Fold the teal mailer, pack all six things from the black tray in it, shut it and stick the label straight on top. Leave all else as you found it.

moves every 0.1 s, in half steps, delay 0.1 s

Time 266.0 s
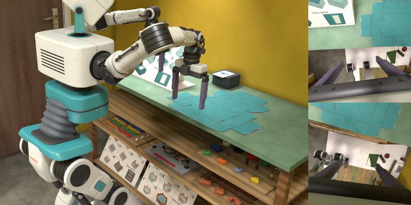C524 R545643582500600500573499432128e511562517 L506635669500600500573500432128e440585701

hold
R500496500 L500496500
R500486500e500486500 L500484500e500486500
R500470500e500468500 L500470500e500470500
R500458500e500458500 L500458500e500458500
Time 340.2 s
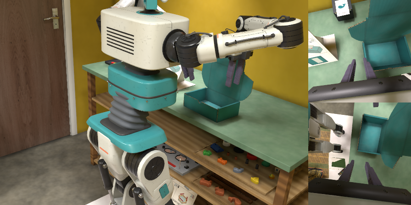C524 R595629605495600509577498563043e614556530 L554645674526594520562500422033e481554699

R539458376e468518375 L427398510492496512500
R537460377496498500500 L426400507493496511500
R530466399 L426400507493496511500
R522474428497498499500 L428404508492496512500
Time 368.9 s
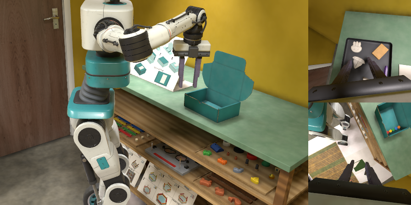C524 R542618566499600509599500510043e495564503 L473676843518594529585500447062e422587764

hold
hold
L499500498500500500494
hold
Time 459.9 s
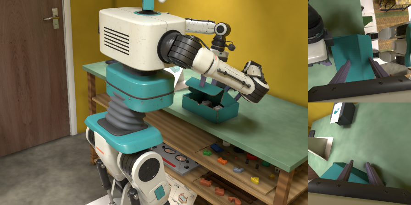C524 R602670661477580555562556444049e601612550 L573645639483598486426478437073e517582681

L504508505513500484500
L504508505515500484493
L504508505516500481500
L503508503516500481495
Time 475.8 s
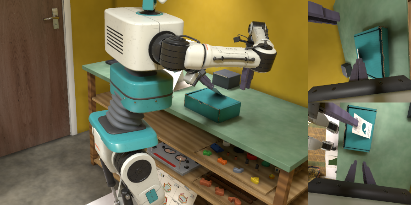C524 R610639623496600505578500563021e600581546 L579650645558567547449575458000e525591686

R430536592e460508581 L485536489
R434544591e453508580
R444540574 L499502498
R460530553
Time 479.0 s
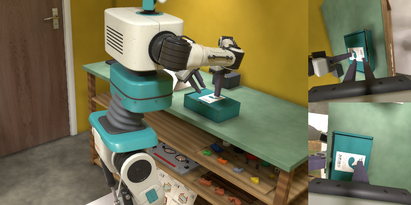C524 R588661653496600505577500563000e582590575 L565648638544583536436556448031e526583688

R459474464 L437442564466502528500
R453492460 L439438589469502520500
R456504463 L442438596471502519500
R474522476 L445438599473500519500
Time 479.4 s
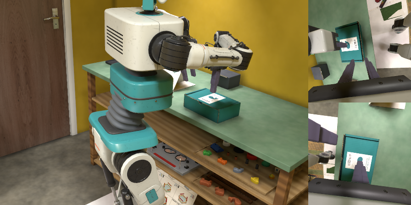C524 R581655647496600506577499563003e588589568 L551637650523597512426525438040e496573706

R492542490 L448442596474500516500
R500544500 L459452579480502514500
R501534502500500500500 L470464558485502512500
R500518500 L484480532
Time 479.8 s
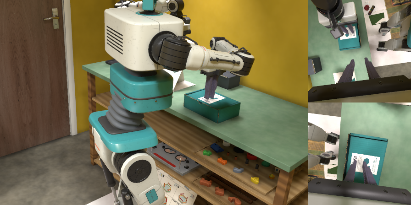C524 R577662644496600505577500563024e589593566 L540624669512599492423504436040e468572710

hold
hold
hold
hold
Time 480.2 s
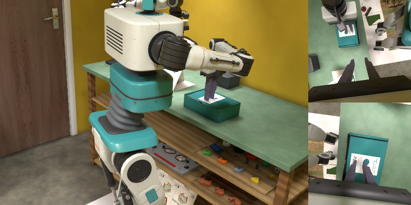C524 R577663644497600506577499563023e589594566 L538621673509599489423500437040e465572709

R499508498
R497480499
R500446496499500503516
R512416476e524458474
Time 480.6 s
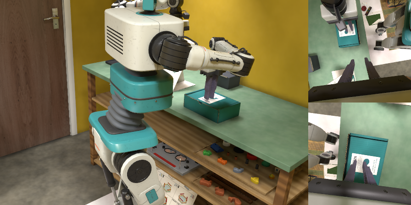C524 R577660644496600506577499563024e589593566 L538622673509599490423500437040e465572709

R527408447501500502500e539452449
R540416423503500503500
R547428410503500503500
R547436403501500504500
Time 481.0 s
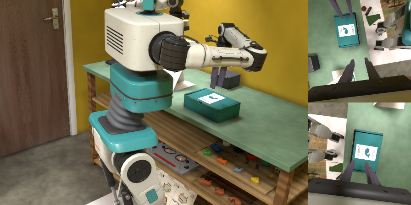C524 R584641631495600508578499563040e596584555 L538621673509599490423500437040e465572709

R544438400501500504500
R545438398501500504500
R544442400501500504500e512476401
R536454420
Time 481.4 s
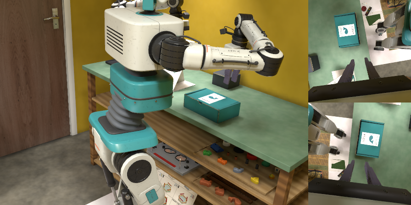C524 R595626607493599511578499563040e603579528 L538621673509599489423500436040e465572709

R525466446501500502500
R513482472
hold
hold
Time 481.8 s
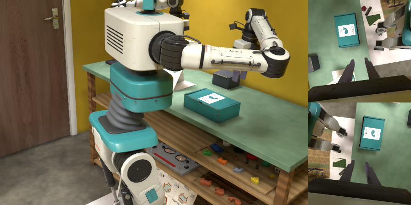C524 R598621599492599512578499563040e603577520 L538621673509599490423500436040e465571709

hold
hold
hold
hold
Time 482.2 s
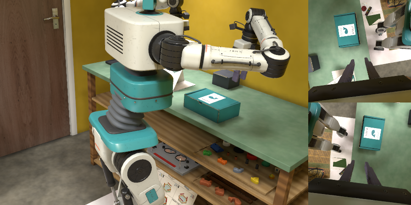C524 R598621599492599511578499563040e603577521 L538621673509599490423500436040e465571709

R500500500
hold
hold
hold
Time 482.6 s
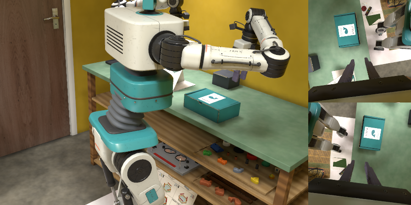C524 R598621599492599511578499563040e603577521 L538621673509599490423500436040e465571709

done
